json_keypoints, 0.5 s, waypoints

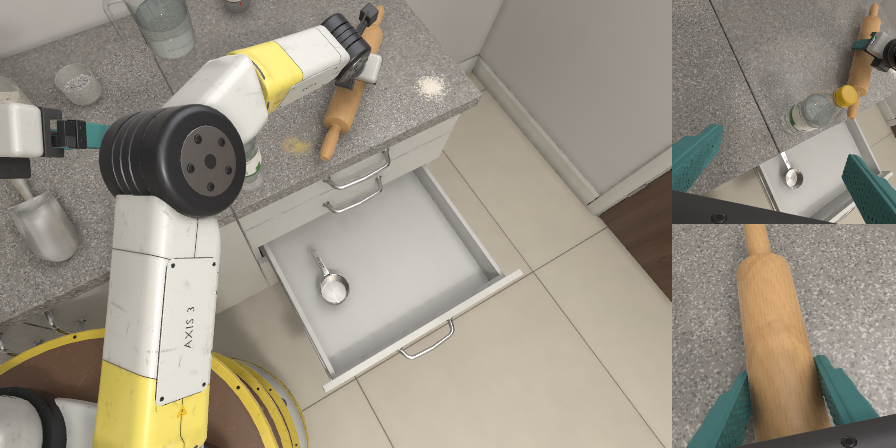R 903 -162 451, 58 -2 -81, -3 -100 0, 55. L 480 78 701, 54 -18 -82, 10 -96 27, 110. Camera 277 -269 1150, 37 7 -93, 27 -96 3
{"right": {"points": [832.4, -159.8, 548.1, 903.6, -124.1, 450.7, 901.6, -199.5, 450.8]}, "left": {"points": [415.5, 99.2, 800.3, 486.3, 15.8, 718.8, 473.6, 140.3, 683.9]}}

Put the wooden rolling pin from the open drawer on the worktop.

{"right": {"points": [830.8, -159.4, 539.1, 901.3, -128.5, 441.4, 900.1, -194.0, 441.7]}, "left": {"points": [415.4, 99.2, 800.4, 486.2, 15.8, 718.9, 473.5, 140.3, 684.0]}}
